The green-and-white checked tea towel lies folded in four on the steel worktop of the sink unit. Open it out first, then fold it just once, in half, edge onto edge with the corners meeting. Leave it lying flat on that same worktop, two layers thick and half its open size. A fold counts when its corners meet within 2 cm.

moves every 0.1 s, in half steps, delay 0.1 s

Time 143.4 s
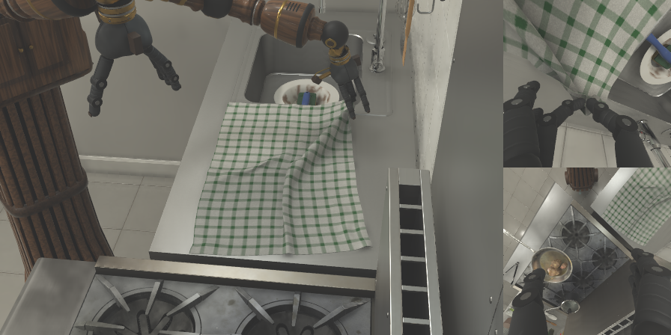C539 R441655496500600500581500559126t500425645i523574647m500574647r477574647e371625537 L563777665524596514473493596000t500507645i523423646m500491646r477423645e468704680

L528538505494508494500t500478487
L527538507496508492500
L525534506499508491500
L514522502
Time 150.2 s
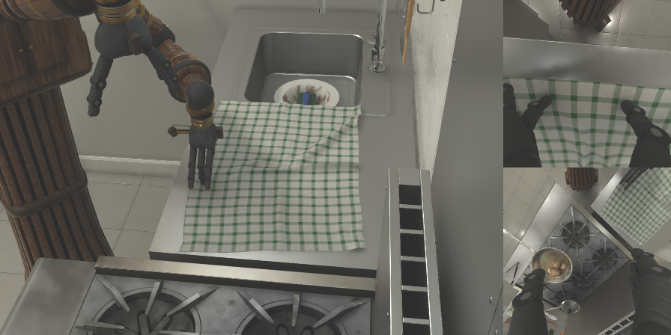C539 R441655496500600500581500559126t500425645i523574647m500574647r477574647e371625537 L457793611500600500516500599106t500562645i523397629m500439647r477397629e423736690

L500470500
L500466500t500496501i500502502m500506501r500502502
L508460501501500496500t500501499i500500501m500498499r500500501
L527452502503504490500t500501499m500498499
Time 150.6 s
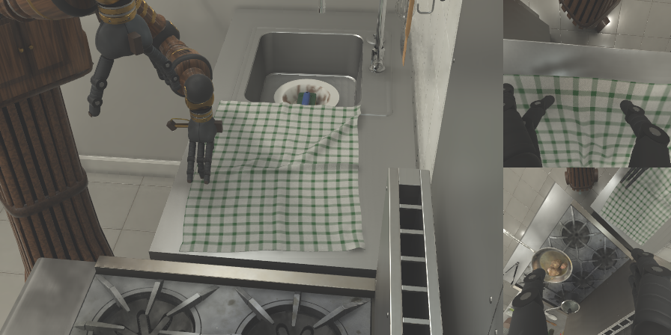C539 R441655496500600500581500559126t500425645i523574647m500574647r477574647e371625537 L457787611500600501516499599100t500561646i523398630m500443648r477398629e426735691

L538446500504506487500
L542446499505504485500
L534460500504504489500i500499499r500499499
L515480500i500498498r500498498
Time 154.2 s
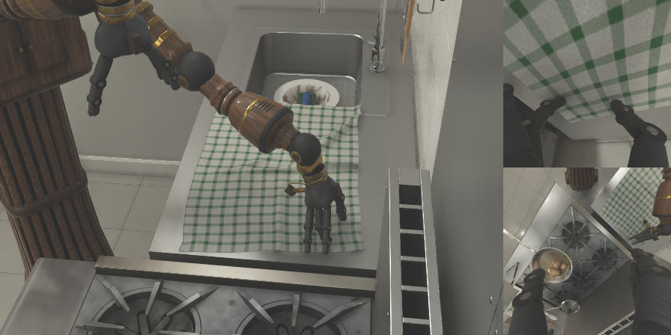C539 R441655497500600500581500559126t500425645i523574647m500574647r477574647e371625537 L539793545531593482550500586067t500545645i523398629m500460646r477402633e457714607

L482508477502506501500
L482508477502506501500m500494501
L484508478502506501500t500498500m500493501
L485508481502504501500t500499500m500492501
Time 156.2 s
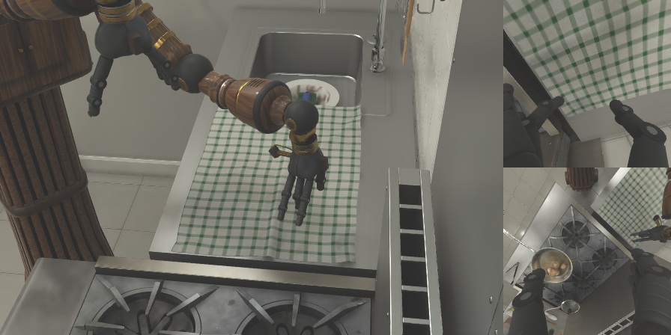C539 R441655496500600500581500559126t500425645i523574647m500574647r477574647e371626537 L525769549511599497555496583070t500544645i523398629m500457647r477402633e455716608

hold
hold
L500496546501498504500t500496500m500504500r500496496
L500494592503496511500t500488500m500512500
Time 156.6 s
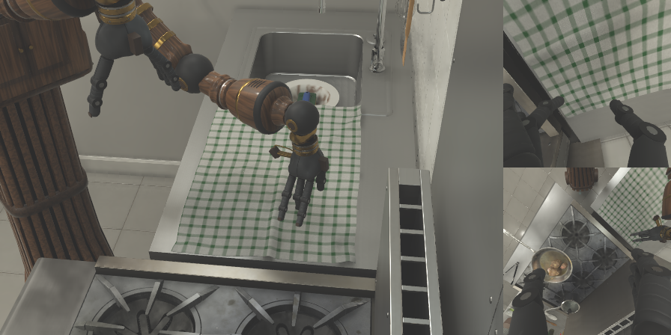C539 R441655496500600500581500559126t500425645i523574647m500574647r477574647e371626537 L525769550510600498555496583070t500544645i523398629m500457647r477402633e456716608

L500496611503498511500m500512500
L500496611503500509500t500498500m500503500
L498498611504502508500t500490498i500502502m500515497r500497498
L497496606506504506500t500498500i500499500m500503500r500495496
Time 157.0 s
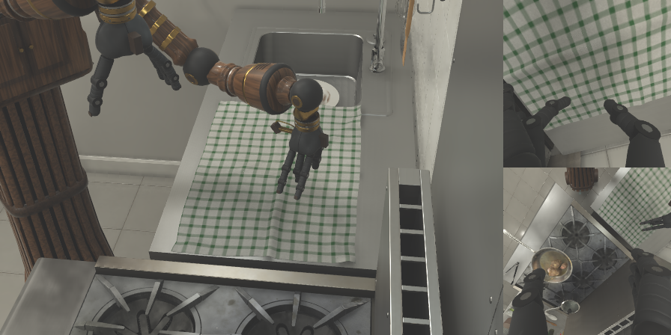C539 R441655497500600500581500559126t500425645i523574647m500574647r477574647e371625537 L525768574503600501555498584052t500536645i523398629m500467647r477402633e459722626

L496496604509504505500t500489498i500503503m500516496r500498498
L498494604509506505500t500499501i500499499m500497501r500497497
L497496606511508504500
L499496607513508504500t500502501
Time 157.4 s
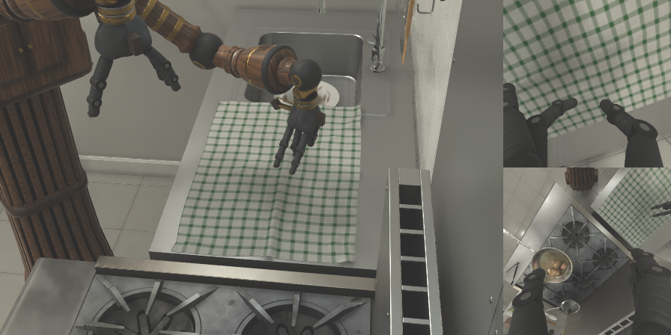C539 R441655496500600500581500559126t500425645i523574647m500574647r477574647e371625537 L524767597500600507558494581036t500529644i523399630m500476645r477401632e461723648

L497498606515508505500
L496500604515510505500
L497502596515512505500r500496496
L498504585513512504500
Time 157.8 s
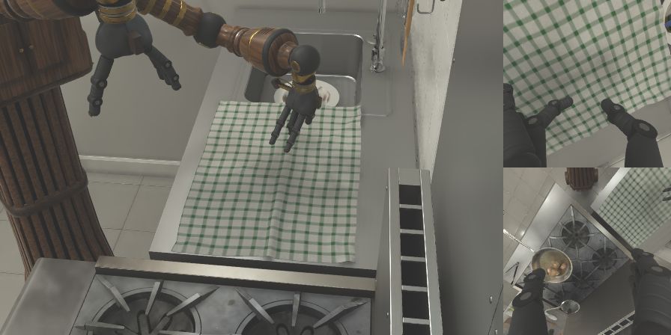C539 R441655496500600500581500559126t500425645i523574647m500574647r477574647e371625537 L523767621498598518565488575042t500531645i523397629m500471647r477400632e463718667

L496504570511516504500
L496504558509518505500
L496506551507520504500
L496508551507522504500
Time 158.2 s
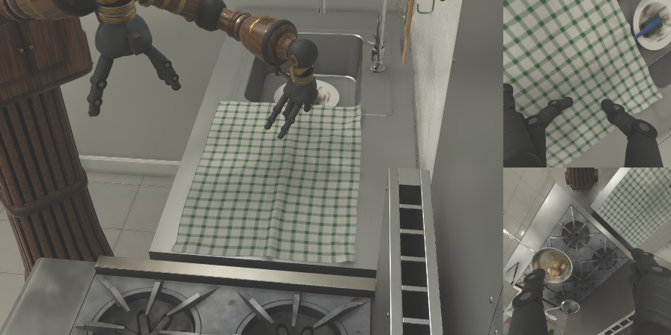C539 R441655496500600500581500559126t500425645i523574647m500574647r477574647e371626537 L523769636498597526574484565042t500531645i523397629m500471647r477400632e463712680

L496508551508524507500
L496508551510524507500
L496508551511524506500
L497508549511526506500
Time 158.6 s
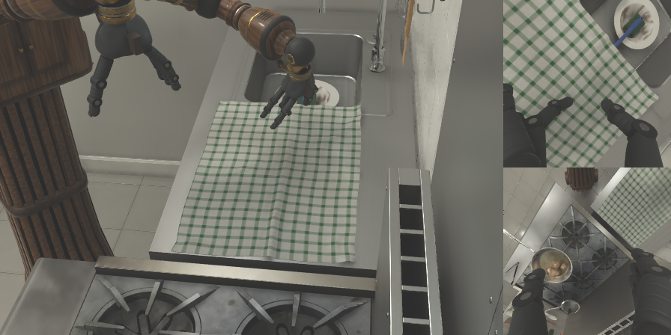C539 R441655496500600500581500559126t500425645i523574647m500574647r477574647e371626537 L522771647499594533585484550042t500531645i523397629m500471647r477400632e463706688

L494508551512526508500
L494510551512526508500
L496510551512526508500
L496510551513526511500
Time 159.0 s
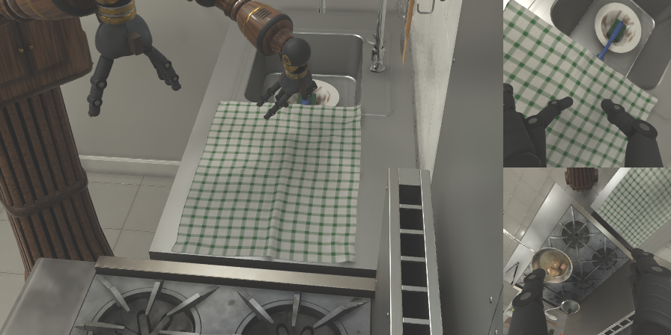C539 R441655496500600500581500559126t500425645i523574647m500574647r477574647e371625537 L521773659501591541594485530042t500531645i523397629m500471647r477400632e462700694

L497510549513526511500
L495510549513524511500
L494508551514524509500
L496510551514524509500
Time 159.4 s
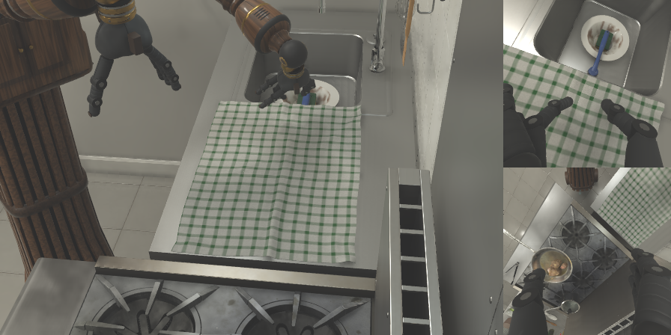C539 R441655496500600500581500559126t500425645i523574647m500574647r477574647e371625537 L521775670503587550599491509042t500531645i523397629m500471647r477400632e462696698

L496514545511522510500
L495520541508522509500
L497534535502522507500
L498544527498518506500
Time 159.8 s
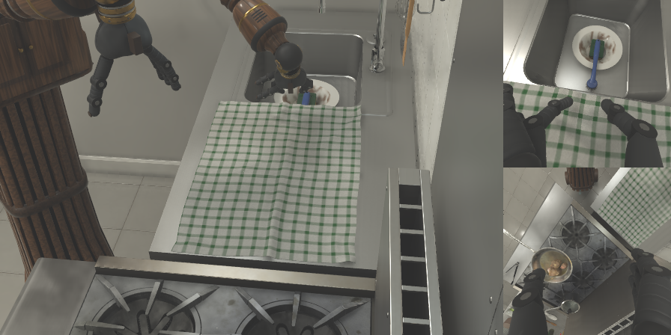C539 R441655496500600500581500559126t500425645i523574647m500574647r477574647e371625537 L520779680507583555600498491042t500531645i523397629m500471647r477400632e461692701

L498530514499510504500
L499510504
hold
hold
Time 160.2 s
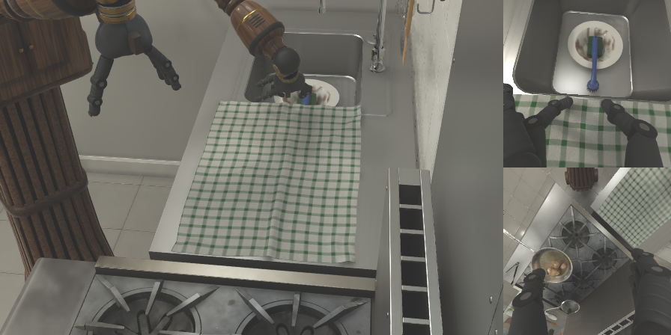C539 R441655496500600500581500559126t500425645i523574647m500574647r477574647e371625537 L520785683508584554599500484042t500531645i523397629m500471647r477400632e459695702

hold
hold
L492516504
L490530505
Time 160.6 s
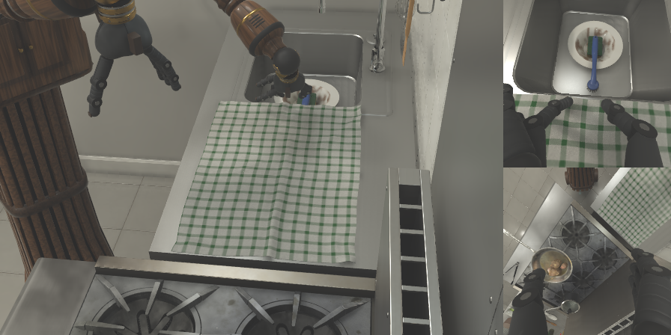C539 R441655496500600500581500559126t500425645i523574647m500574647r477574647e371625537 L520785682509584554599500484042t500531645i523397629m500471647r477400632e459695702

L492530504
L497522501
L498518499
L499516497
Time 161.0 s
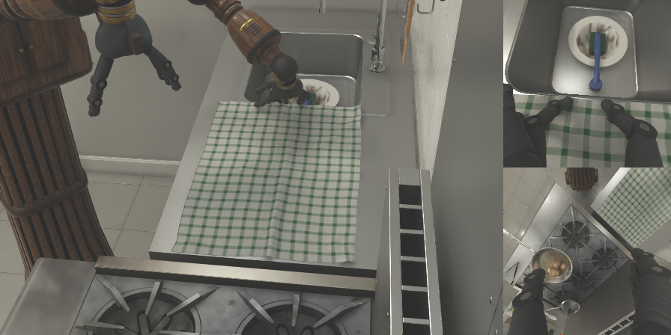C539 R441655496500600500581500559126t500425645i523574647m500574647r477574647e371625537 L518791683508584554599500485042t500531645i523397629m500471647r477400632e455702701

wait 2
L499506502t500501500
hold
Lt500496500m500504500r500497497
Lt500489500m500512500
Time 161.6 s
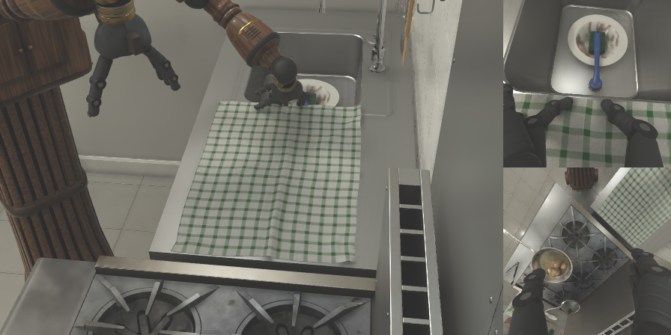C539 R441655496500600500581500559126t500425645i523574647m500574647r477574647e371625537 L518792683509583554599499484042t500531645i523397629m500470646r477400632e454705700

L500506500
Lt500488500m500512500r500497497
Lt500488500m500511500
Lt500489500m500505500
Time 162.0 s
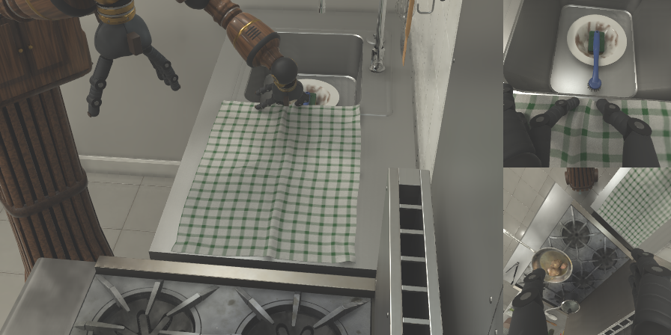C539 R441655496500600500581500559126t500425645i523574647m500574647r477574647e371625537 L519792683509583554599499484023t500522645i523397629m500482647r477401632e454705700

Lt500494500m500506500
Lt500494500
Lt500495498i500501501m500509497r500497497
Lt500485494i500504504m500521490r500499500
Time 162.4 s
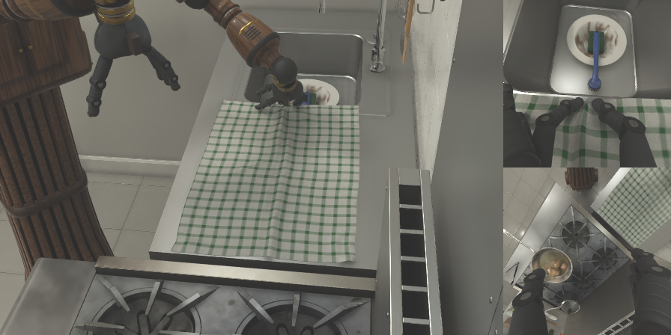C539 R441655496500600500581500559126t500425645i523574647m500574647r477574647e371625537 L519792683510583554599499484011t500516645i523397629m500488647r477401632e454705700

Lt500479490i500506505m500529484r500503502
Lt500484493i500506505m500521489r500506505
Lt500487494i500506505m500517491
Lt500488495i500506505m500515493r500506505
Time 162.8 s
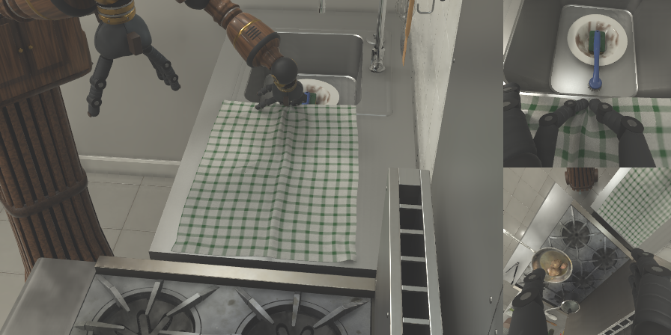C539 R441655496500600500581500559126t500425645i523574647m500574647r477574647e371625537 L519792683509584554599500484000t500512644i523403634m500495644r477402633e454705700

Lt500489496i500507505m500513494r500507505
Lt500490496i500507505m500512494r500508506
Lt500491497m500511495
Lt500492497i500505503m500510496
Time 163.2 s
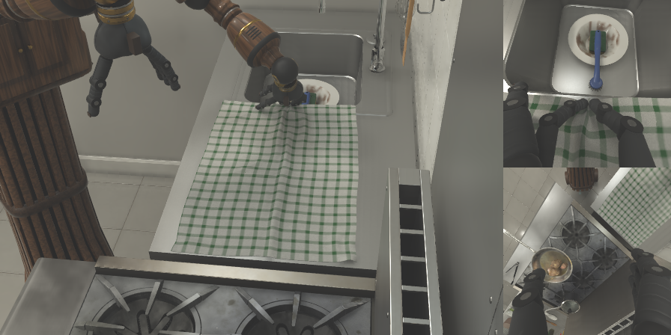C539 R441655496500600500581500559126t500425645i523574647m500574647r477574647e371625537 L518792683508584554599501484000t500512644i523410639m500494644r477404635e455705700

Lt500493497i500503502m500509496
Lm500508497r500507505
Lt500494498i500502501m500507497
Lt500495498i500501500m500506498
Lm500505498
Li500501501r500506504
Lt500496499i500503501m500504499r500505504
Li500502501
